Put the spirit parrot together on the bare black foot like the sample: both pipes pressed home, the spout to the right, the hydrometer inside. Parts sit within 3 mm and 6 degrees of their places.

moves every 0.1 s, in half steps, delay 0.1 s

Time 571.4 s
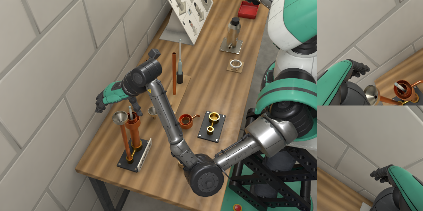C550 R505662533500600500406500534096t515488623i521606624m504606625r487607622l472604602e589669547 L464681399499600500593501464096t515512623i521394624m504394625r487393622l472396602e522696349

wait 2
Li501500500r500511501l500502501
Li502500500m501500500r500542494l502524507
Li502500500m502500500r502563467l506554496
Lr503549448l507560468
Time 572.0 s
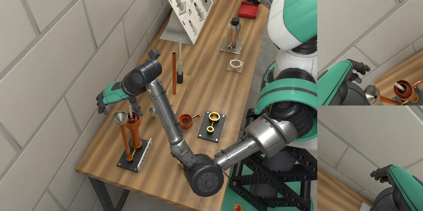C550 R505662533500600500406500534096t515488623i521606624m504606625r487607622l472604602e589669547 L464681399499600500593501464096t515512623i523395624m505394625r487426619l473413608e522696349

Ll504536455
Ll501509466
Lr500500496l500499488
Li500502501r500499495l501499494
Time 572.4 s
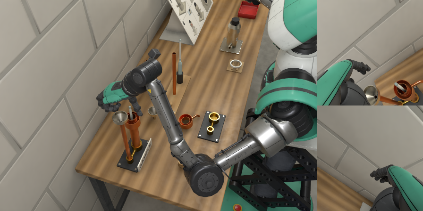C550 R505662533500600500406500534096t515488623i521606624m504606625r487607622l472604602e589669547 L464681399499600500593501464096t515512623i523394624m506394625r490461570l478462563e522696349

L501500504500502500500t500494501i500509501m500506500
L504500513500504500500t500489501i500514501m500512500e500496498
L509504530500510500500t500488501i501512500m500512500e499488492
L511508549500516500500t500488500i501510500m500512500e498482489
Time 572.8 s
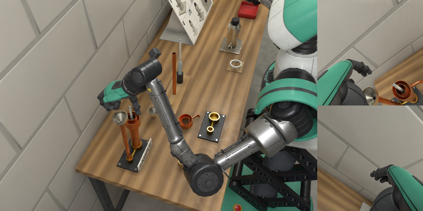C550 R505662533500600500406500534096t515488623i521606624m504606625r487607622l472604602e589669547 L464681401499600500593501462084t515504624i523407626m506403625r490460566l479461559e522696349

L516516568500524500500t500488500i500511500m500512500e496478491
L519520583500530500500t500488500i500504500m500512500e493484507
L521520593502534500500t500495500i500504500m500505500e486498532
L520518601502534500500t500496500i500503500m501503500e480508551
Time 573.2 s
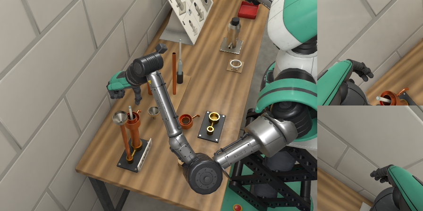C550 R505662533500600500406500534096t515488623i521606624m504606625r487607622l472604602e589669547 L467684415499600499584500446057t515489624i524417626m506418625r490460566l479461559e521692349

L521518606502536500500t500493499i500505499m500503499r500500499e481510560
L521518606500536500500t500499500i500501500m500501500r500499500
L522518604500536500500t500494500i500503500m500504500
L524520604502536500500t500502500i500499500m500500501
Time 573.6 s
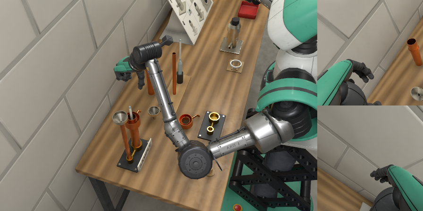C550 R505662533500600500406500534096t515488623i521606624m504606625r487607622l472604602e589668547 L471688437500600500568500427050t515485624i524420625m506420625r490460566l479461559e517693360

L524522604502536500500t500502500m500499500
L524522604502534500500
L524522602502534500500r500501500
L526522600502536500500
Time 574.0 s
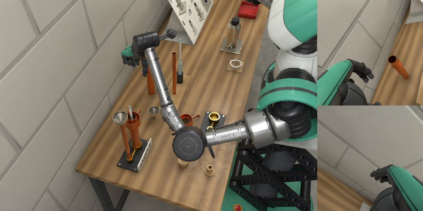C550 R505662533500600500406500534096t515488623i521606624m504606625r487607622l472604602e589669547 L476693459500600500548500412051t515486624i524420625m506420625r490459566l479461559e515694374

L523522594502534500500
L521524585502532500500
L514526568500528500500
L509524550502522500500
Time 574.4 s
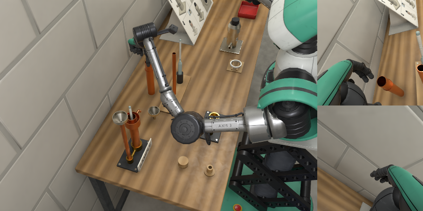C550 R505662533500600500406500534096t515488623i521606624m504606625r487607622l472604602e589669547 L480698478500600500525500403051t515486624i524420625m506420625r490460566l479461559e515693388

L507518530502514500500
L503514515502508500500
hold
L500502500
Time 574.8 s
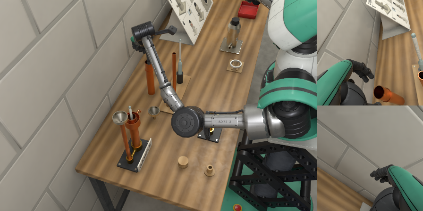C550 R505662533500600500406500534096t515488623i521606624m504606625r487607622l472604602e589669547 L481701484500600501516501401051t515486624i524420625m506420625r490460566l479461559e516693394

hold
hold
L502504498
L502510498
L502522500
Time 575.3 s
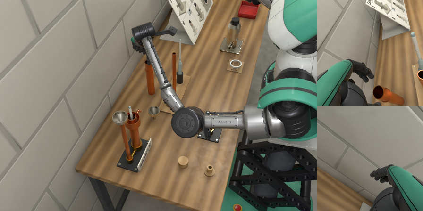C550 R505662533500600500406500534096t515488623i521606624m504606625r487607622l472604602e589669547 L482702483500600501516501401051t515486624i524420625m506420625r490460566l479461559e516694394

L502532500
L502540500
L502540500t500497500i500503500m500503500
L502532500t500492500i500508500m500508500
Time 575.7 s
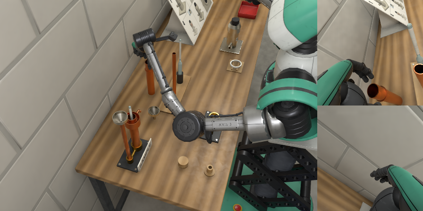C550 R505662533500600500406500534096t515488623i521606624m504606625r487607622l472604602e589669547 L482709484500600501516501401051t515486624i524420625m506420625r490460566l479461559e517697393

L500520500t500488500i500512500m500512500
L500508500t500489500i500512500m500512500
L500504500t500490500i500512500m500512500
Lt500503500i500505500m500502500
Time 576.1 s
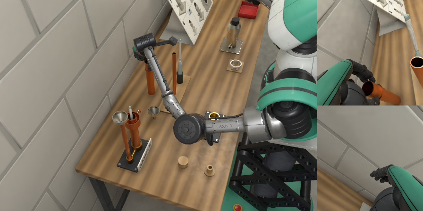C550 R505662533500600500406500534096t515488623i521606624m504606625r487607622l472604602e589669547 L482713484500600501516501401027t515475624i524433625m506433626r490460566l479461559e518700392

Lt500497499i499500499
Lt501488497i499501499m500502498r500499498l500499498
Lt502481495i499505498m500506497r500500497l500500497
Li499507498m500507497r500500497
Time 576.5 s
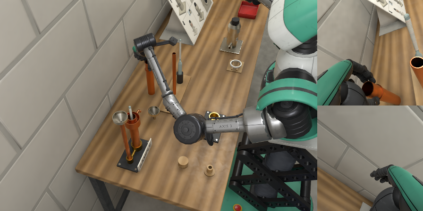C550 R505662533500600500406500534096t515488623i521606624m504606625r487607622l472604602e589669547 L482713484500600501516501401026t515474624i524433625m506433625r490460565l479461558e518700392

Lt501484496i499509498m500509497r500500497l501500498
Lr500500497l501499498
L500498500r500500497l501499498
L500494500r500500497l500500498
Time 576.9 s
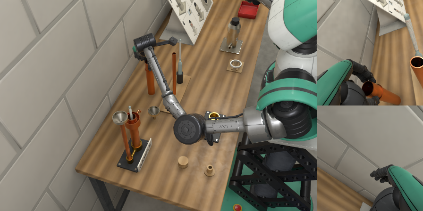C550 R505662533500600500406500534096t515488623i521606624m504606625r487607622l472604602e589669547 L482713484500600501516501401025t515474624i524434625m506434625r491460561l479460555e518700392

L500484500
L502472500r499499497l500500498
L505456495500502502500
R502498498 L510444488500504502500
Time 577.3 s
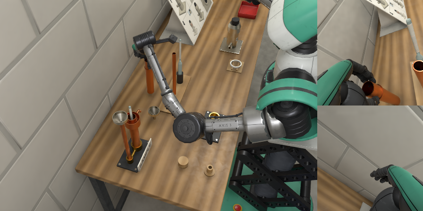C550 R505662533500600500406500534096t515488623i521606624m504606625r487607622l472604602e589669547 L482709484500600501516501401025t515474624i524434625m506434625r490460558l479460553e517699392

L517440473500510500500r500499499l500499499
L522446457500514498500
L530458436500522500500
L539470420500528500500r500498499l500499499
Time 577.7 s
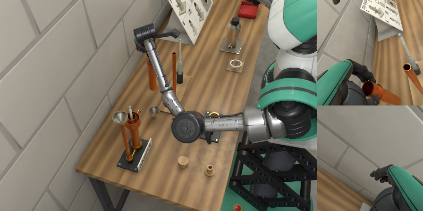C550 R505662533500600500406500534096t515488623i521606624m504606625r487607622l472604602e589669547 L486699477500600501508501400025t515474624i524434625m506434625r490459557l478459552e516695390

L548484407498534500500e500516433
L555492402498536498500e505520428
L560496403498538498500
L568498409498538498500e511514429
